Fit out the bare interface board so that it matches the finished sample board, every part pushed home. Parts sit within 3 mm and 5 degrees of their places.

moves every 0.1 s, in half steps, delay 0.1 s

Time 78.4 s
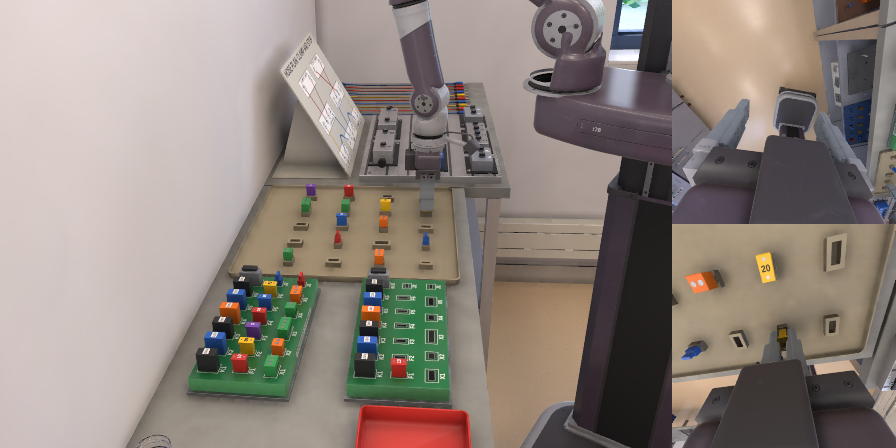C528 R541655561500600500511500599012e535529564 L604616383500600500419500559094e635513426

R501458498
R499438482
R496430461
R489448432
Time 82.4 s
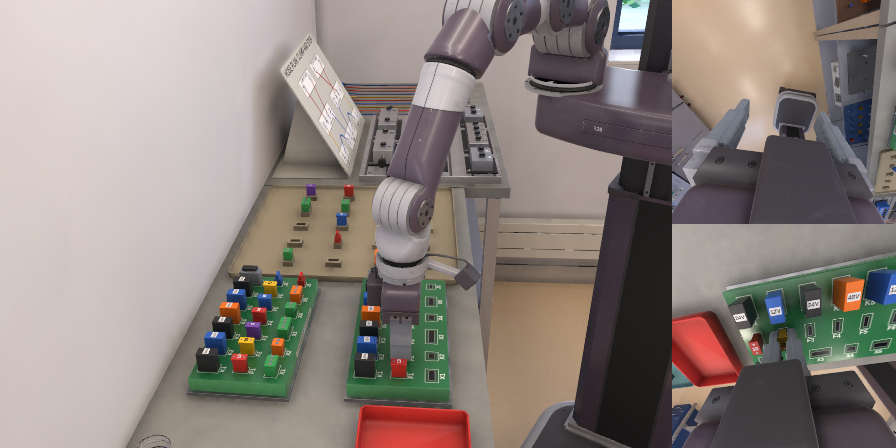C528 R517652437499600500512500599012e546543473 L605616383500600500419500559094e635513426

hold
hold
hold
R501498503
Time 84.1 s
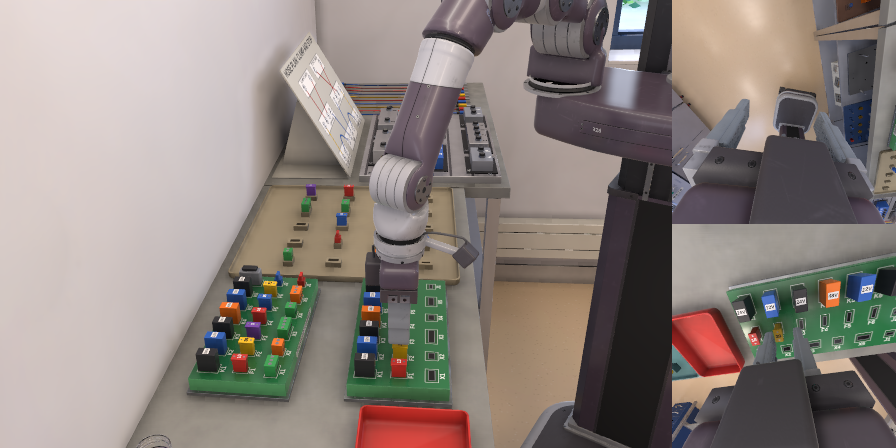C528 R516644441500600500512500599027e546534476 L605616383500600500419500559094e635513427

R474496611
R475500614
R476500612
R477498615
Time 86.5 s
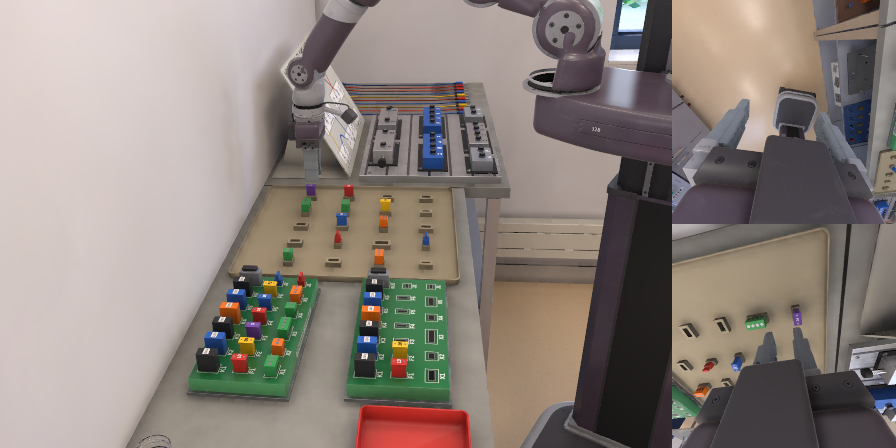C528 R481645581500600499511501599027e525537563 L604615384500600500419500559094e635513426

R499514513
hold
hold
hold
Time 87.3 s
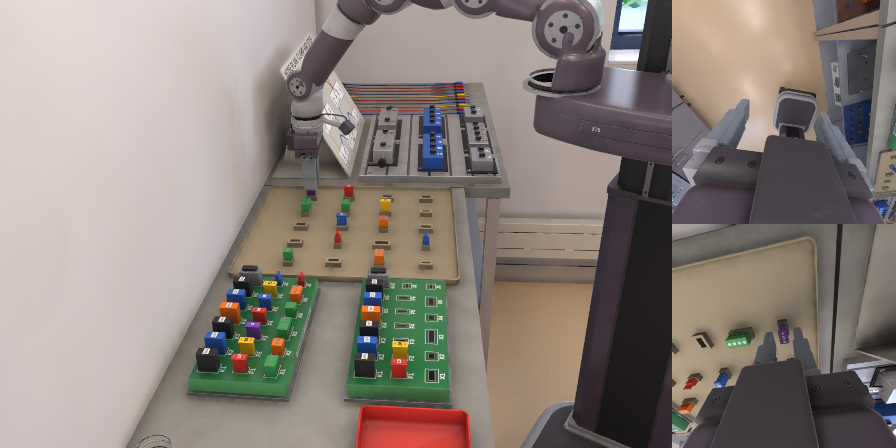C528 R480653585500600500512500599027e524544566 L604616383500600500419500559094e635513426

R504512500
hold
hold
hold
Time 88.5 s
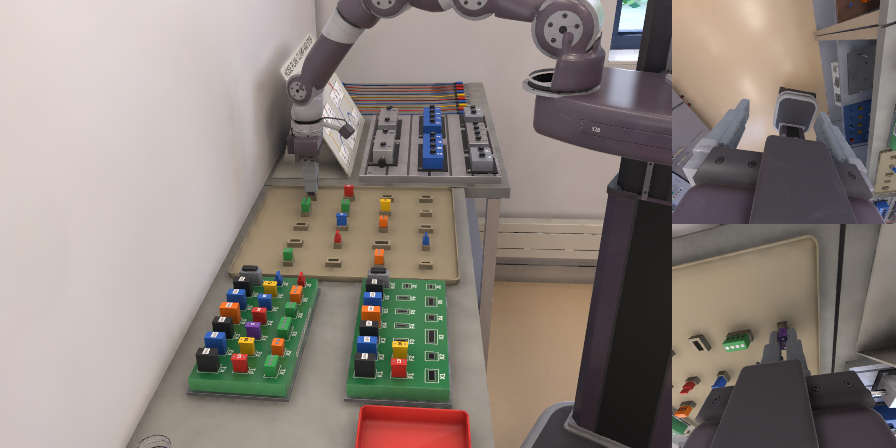C528 R480653585500600500512500599012e524546566 L604616383500600500419500559094e635513426

R508426477
R517440444
R525464410
R528484394
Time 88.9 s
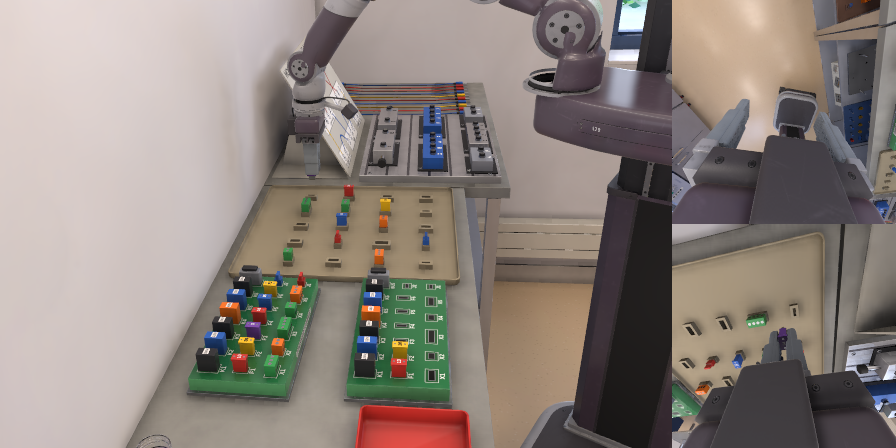C528 R482640577499600501512499599012e526533561 L605616384500600500419500559094e635513426

R530494389
R532498389
R531498391
R531498393
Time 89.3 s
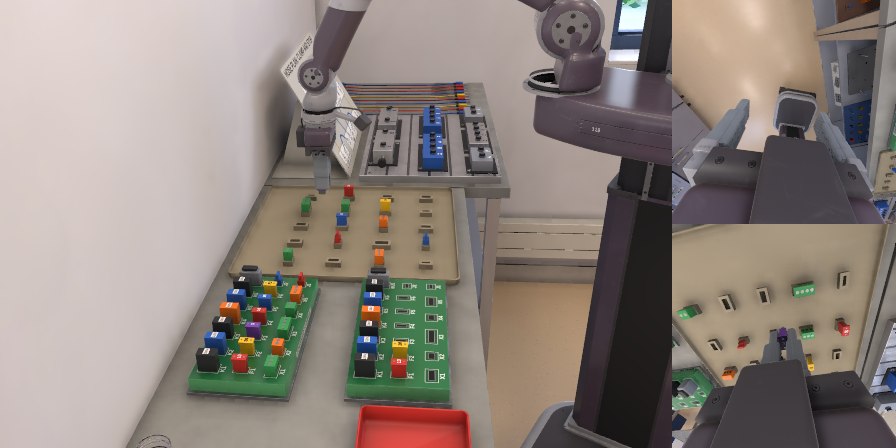C528 R488639553500600501512499599012e526524548 L604616383500600500419500559094e635513426

R531498391
R533498392
R533498392
R534500390
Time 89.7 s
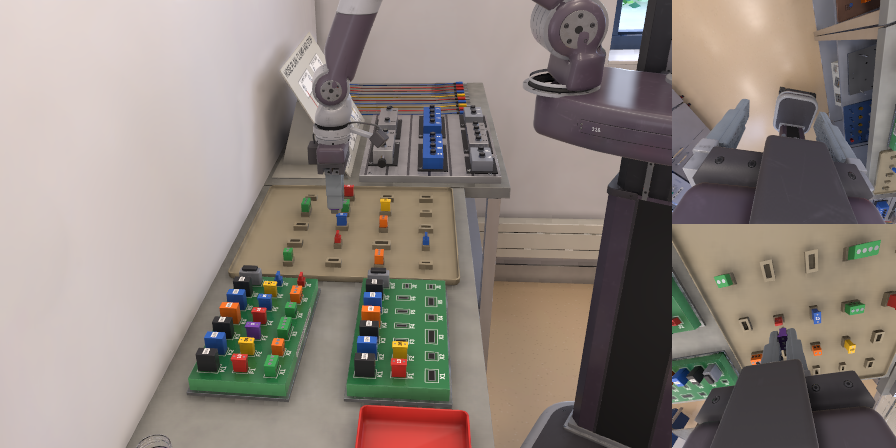C528 R496639527500600501512499599012e528520529 L604616383500600500419500559094e635513427

R532500389
R530500389
R530500390
R531498391
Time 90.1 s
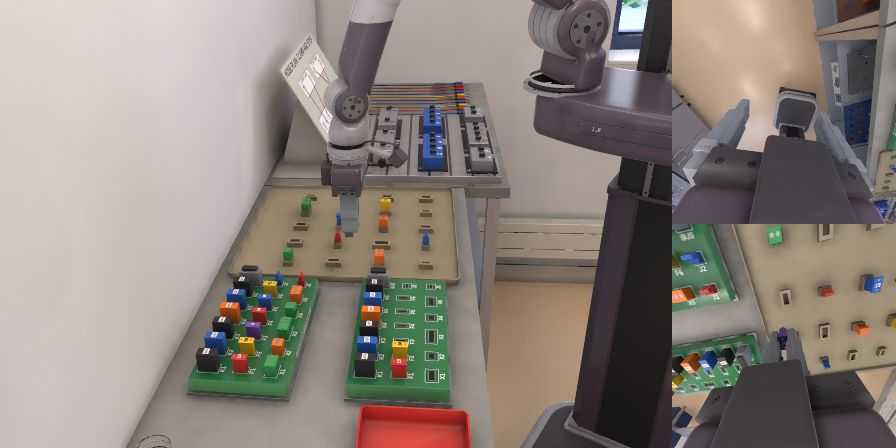C528 R501639507500600501512499599012e531519517 L604616383500600500419500559094e635513427

R536496391
R535496388
R530496389
R530498390
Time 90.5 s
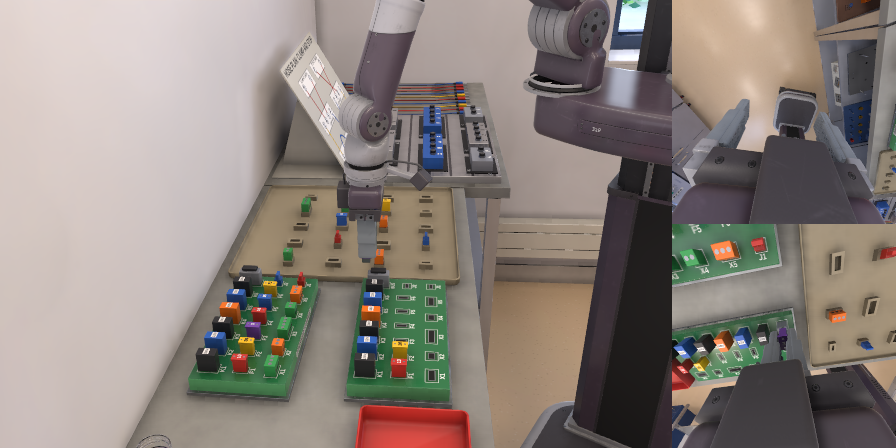C528 R509638480500600501512499599012e538520498 L605616383500600500419500559094e635513427

R528498394
R530498395
R532500396
R528514405
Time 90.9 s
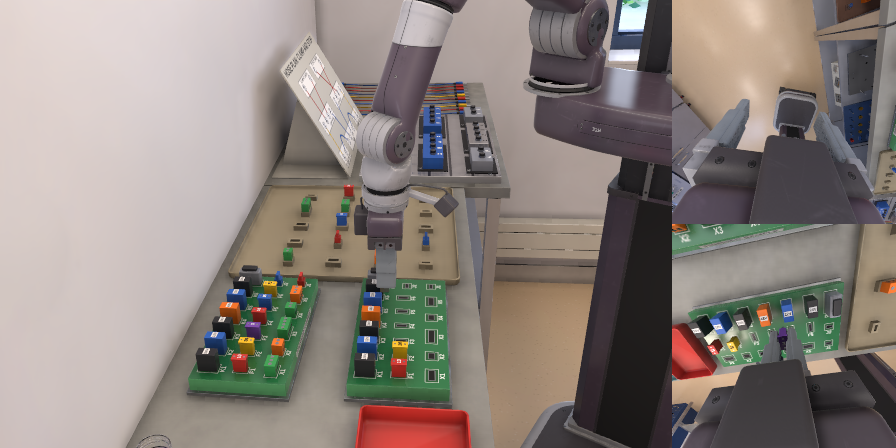C528 R514638460500600501512499599012e543523488 L605616383500600500419500559094e635513427

R525528421
R515534452
R507536479
R502526495
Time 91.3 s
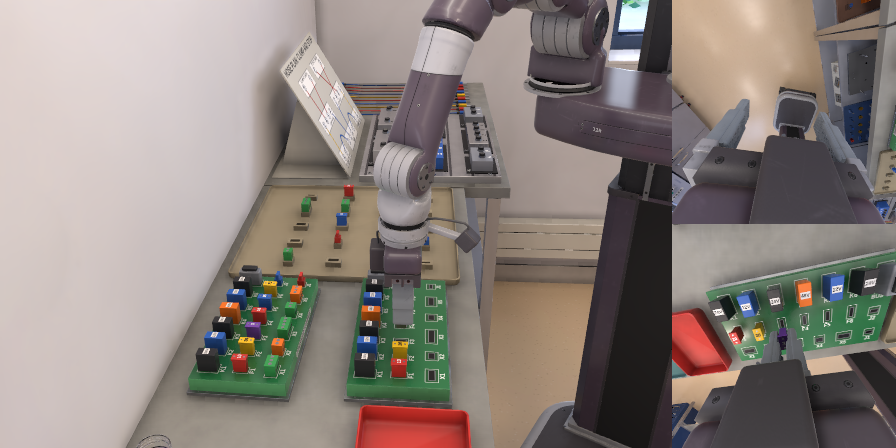C528 R519644446500600501512499599012e547531479 L605616383500600500419500559094e635513427

R500516500
R501506503
hold
hold
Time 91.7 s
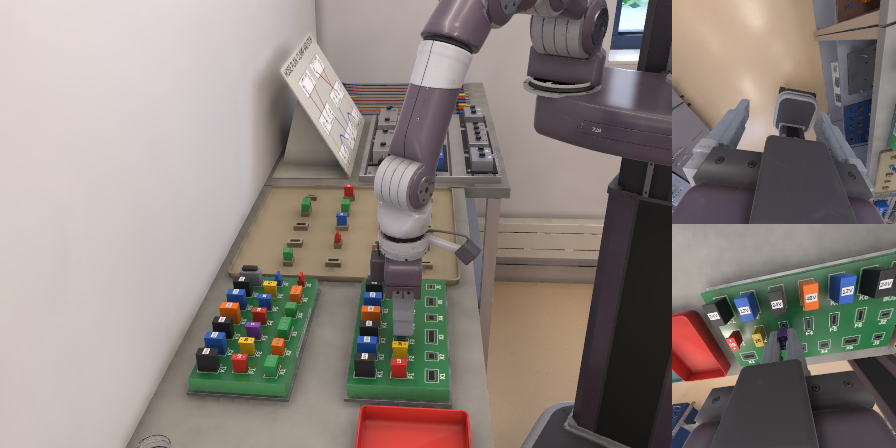C528 R519648446500600500511500599012e546535478 L605616383500600500419500559094e635513427

R501502503
R499506502
R501512503
R501518503
R504522502
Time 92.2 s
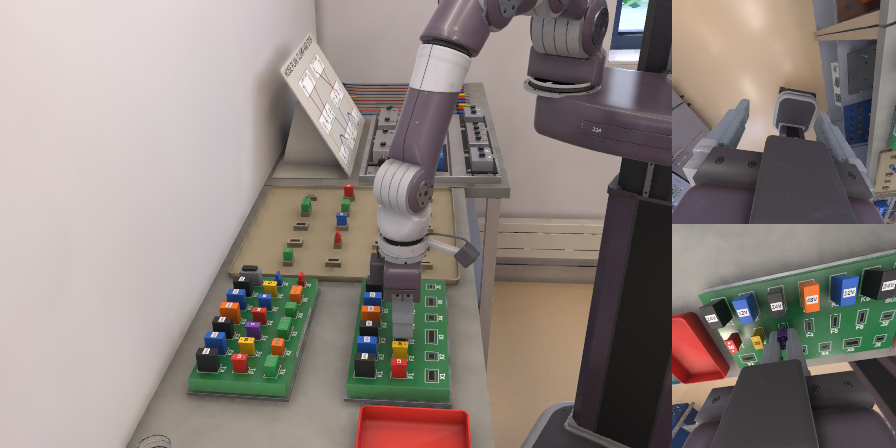C528 R518649446500600500512500599012e546536477 L605616383500600500419500559094e635513427

R504524502
R503522503
R503516503
R503510503
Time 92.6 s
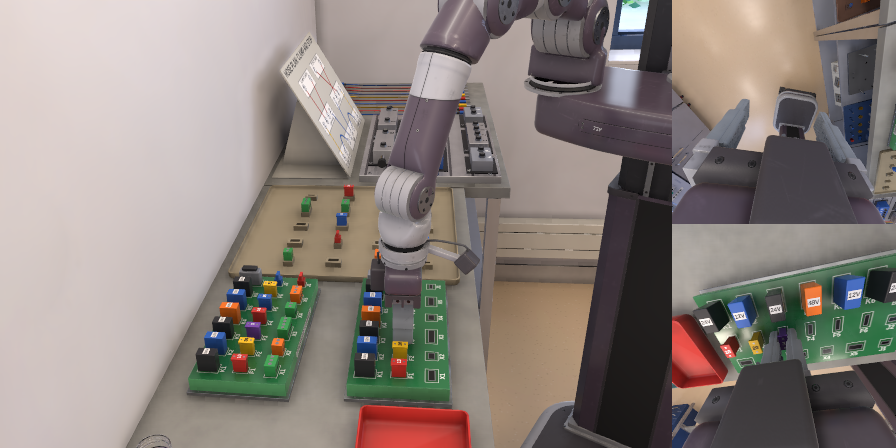C528 R518652446500600500512500599012e545538477 L605615384500600500419500559094e635513427

R503504503
hold
R503502503
hold
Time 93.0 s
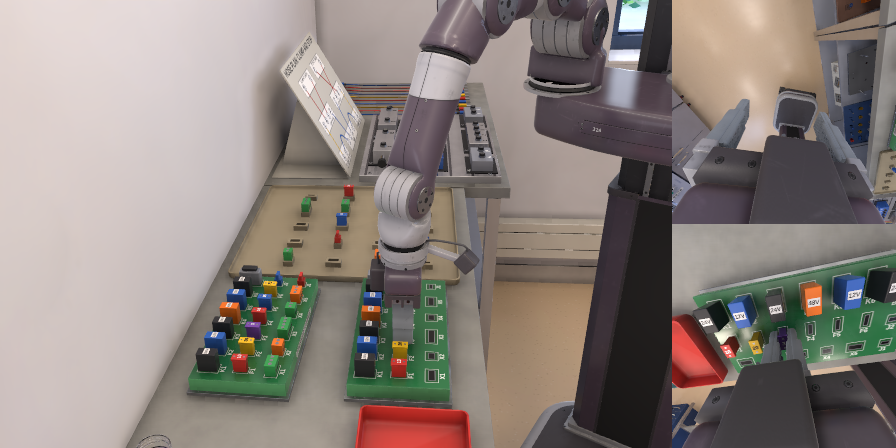C528 R518652446500600500512500599012e545538477 L605616383500600500419500559094e635513427

hold
R502498501500500500500
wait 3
R501498503500500500515
hold
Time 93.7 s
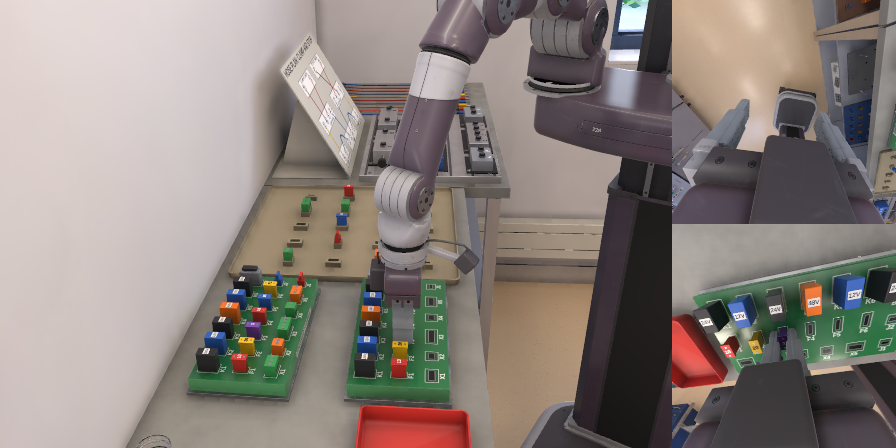C528 R518652446500600500512500599012e546538477 L605616383500600500419500559094e635513427

hold
R502498501
hold
R502480501
R500458504
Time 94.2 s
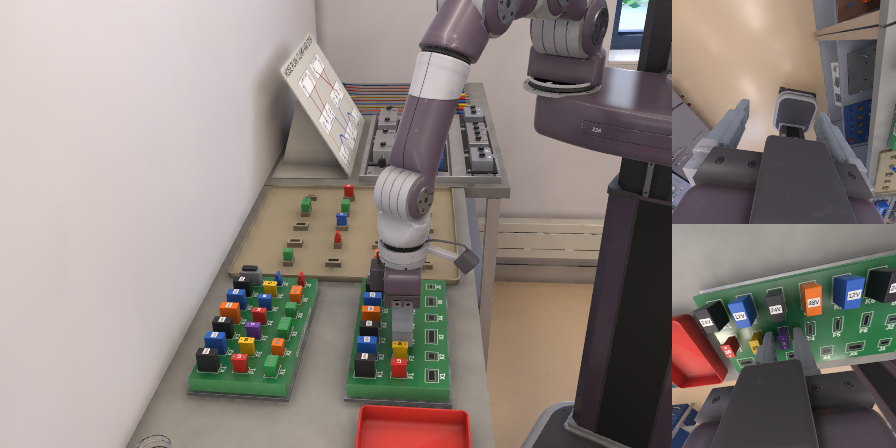C528 R518651446500600500512500599027e545538477 L605616383500600500419500559094e635513427

R497450531
R495460566
R492474591
R492488606
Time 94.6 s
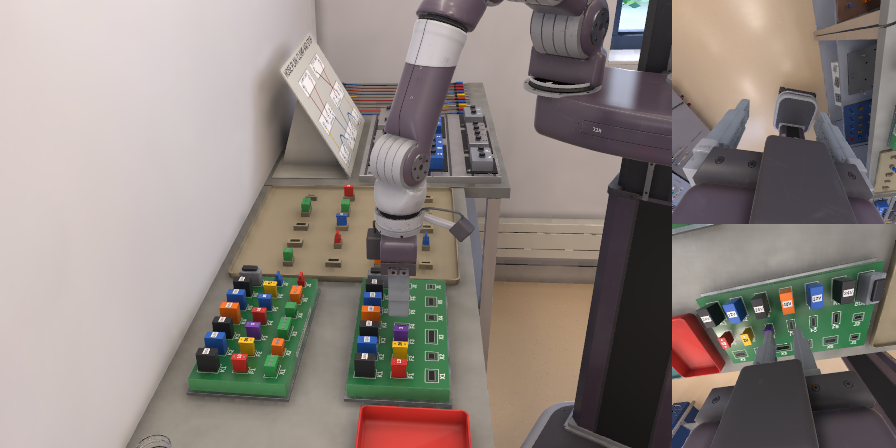C528 R517642458500600500512500599027e544526485 L605616383500600500419500559094e635513427

R490498610
R487500611
R487500611
R487500611
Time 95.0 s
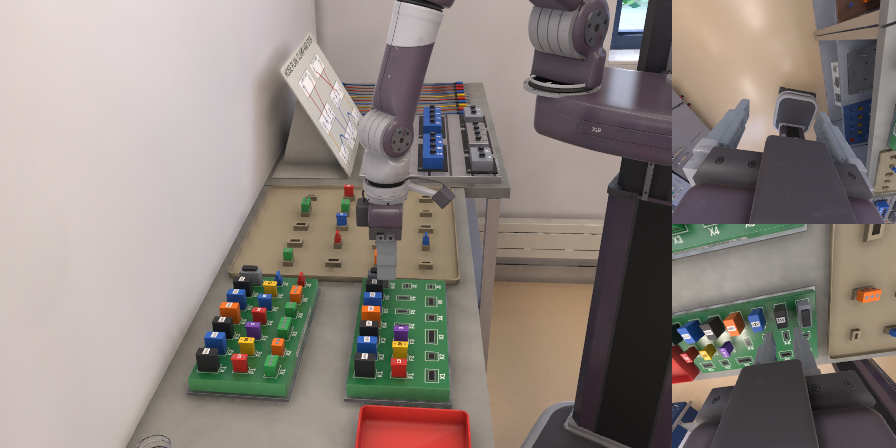C528 R514642478500600499512501599027e540522494 L605616383500600500419500559094e635513427

R488500613
R491500617
R490500619
R491500617
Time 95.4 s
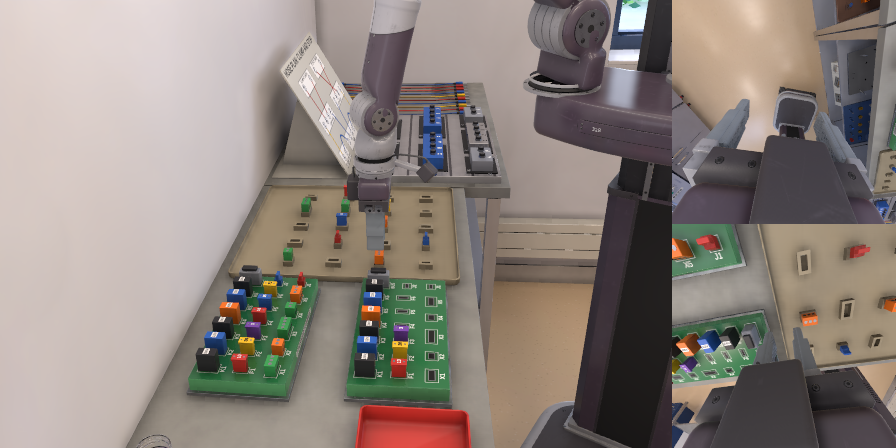C528 R511642506500600499512501599027e533519514 L604616383500600500419500559094e635513427

R490500614
R489496611
R488496613
R489496616
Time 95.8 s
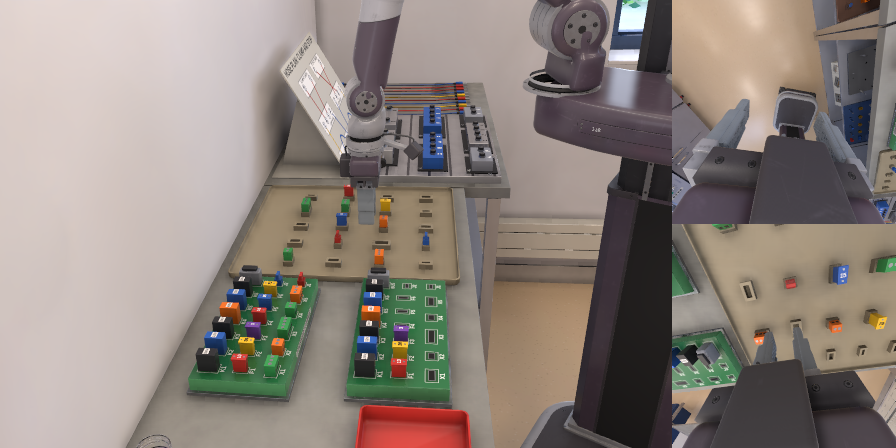C528 R508642527500600499512501599027e531519527 L604616383500600500419500559094e635513427

R490498614
R490500614
R490502614
R491500612
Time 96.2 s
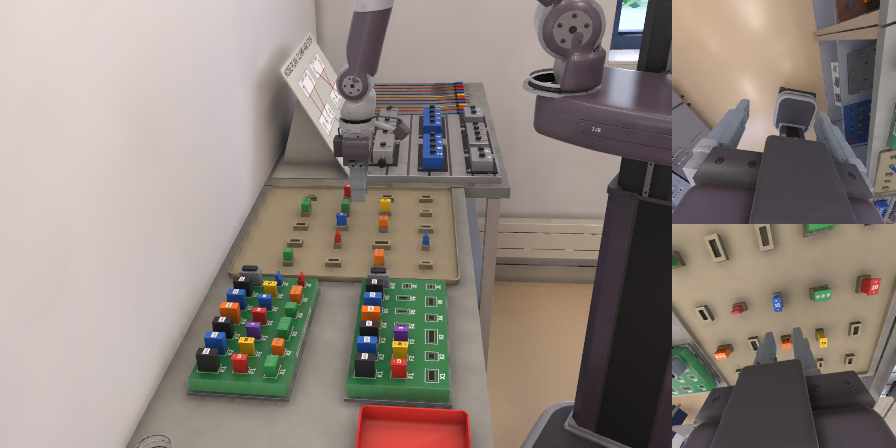C528 R505642551500600499512501599027e531520545 L604616383500600500419500559094e635513427

R491502612
R489508611
R490518596
R491524573
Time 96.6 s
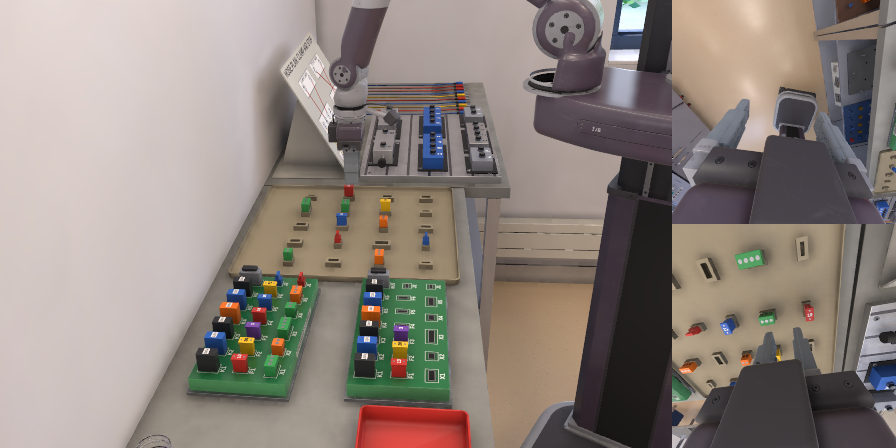C528 R502644576500600499512501599027e532526563 L604615384500600500419500559094e635513426

R497522545
R499514522
R499508506
hold
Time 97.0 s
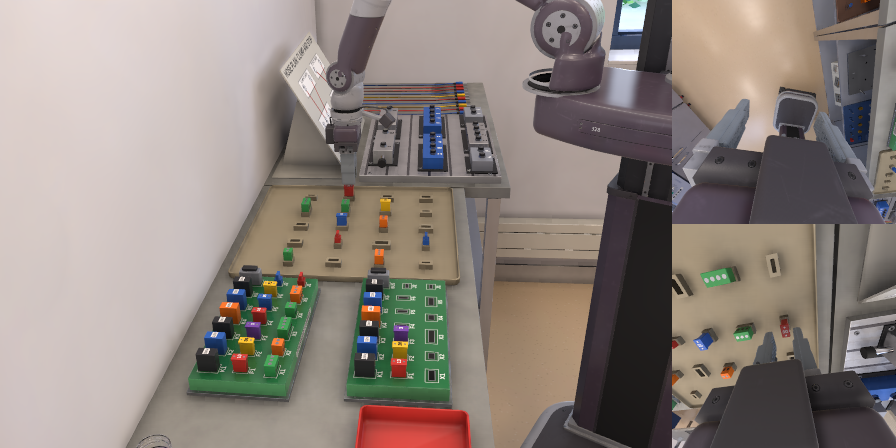C528 R501648582500600500512500599027e532530567 L604616383500600500419500559094e635513426

hold
R504498502
hold
R504512502
R504530502
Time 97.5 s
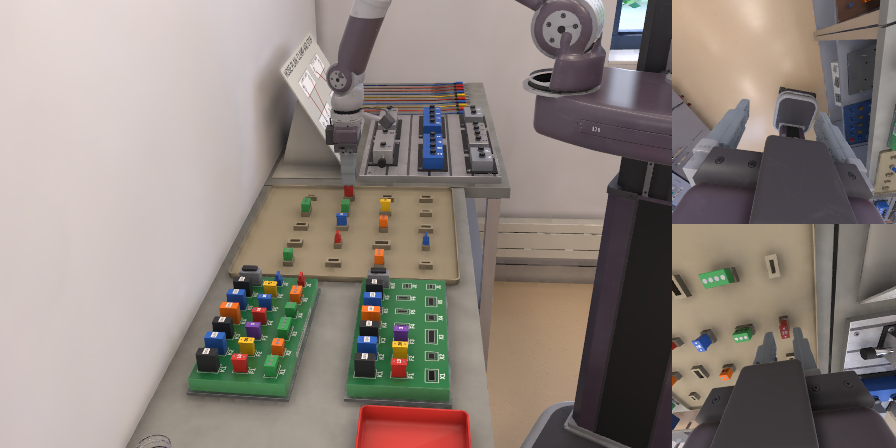C528 R501649583500600500512500599027e531531567 L604616383500600500419500559094e635513426

R501534503
R499526502
R500514500
R503504499
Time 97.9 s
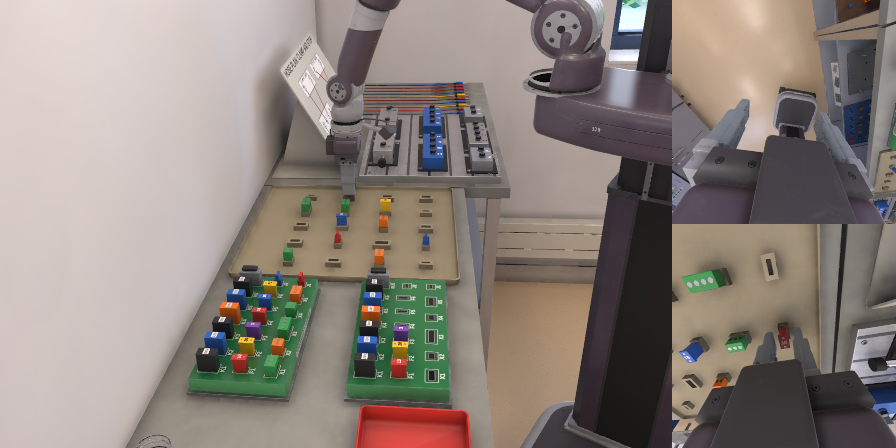C528 R501655583500600500512500599027e530536568 L604616383500600500419500559094e635513426

hold
hold
R502496501500500500473
hold
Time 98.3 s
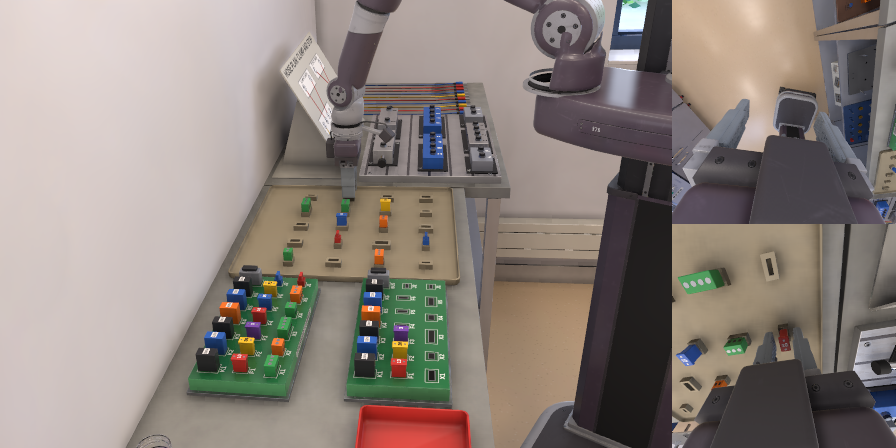C528 R501656583500600500512500599027e530537568 L604616383500600500419500559094e635513426

R502498501
hold
hold
R502482501
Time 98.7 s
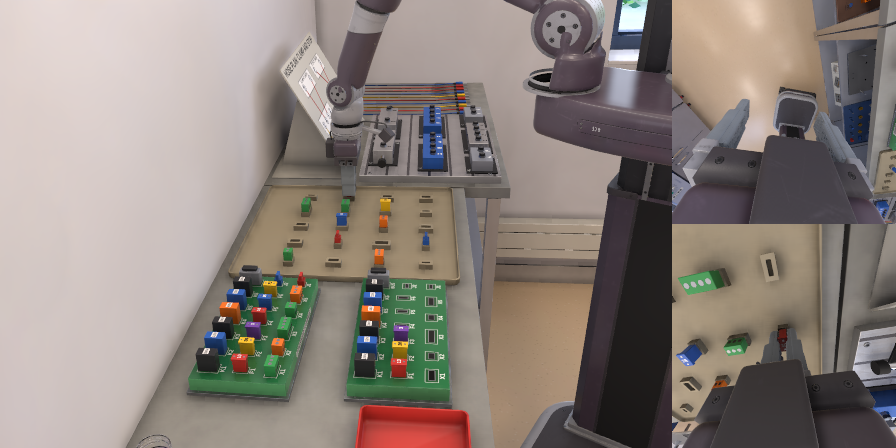C528 R500656583500600500512500599012e530537568 L604616383500600500419500559094e635513426

R502464501
R501440492
R503426479
R506434452
